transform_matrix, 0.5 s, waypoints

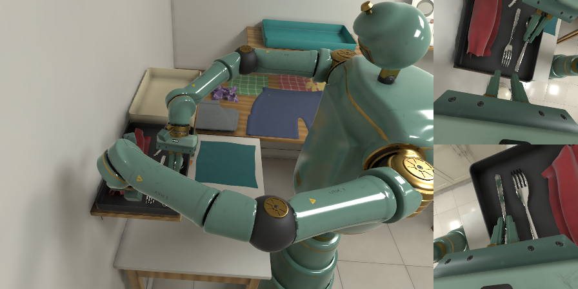R 539 47 345, 5 47 -88, 99 -11 0, 6. L 591 180 423, 0 -42 -91, -100 0 0, 24. Base. Camera 417 648 1028, 0 -74 -68, -100 -5 5
right matrix: 0.098 0.994 0.052 0.539 0.875 -0.111 0.471 0.047 0.474 0.000 -0.881 0.345; gripper: 0.006
left matrix: 0.001 -1.000 0.004 0.591 -0.908 -0.003 -0.419 0.180 0.419 -0.003 -0.908 0.423; gripper: 0.024
base: 0.000 0.000 0.000

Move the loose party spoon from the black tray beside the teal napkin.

right matrix: 0.106 0.993 0.056 0.530 0.878 -0.120 0.463 0.037 0.466 0.000 -0.885 0.384
left matrix: 0.001 -1.000 0.004 0.591 -0.908 -0.003 -0.418 0.177 0.419 -0.003 -0.908 0.421
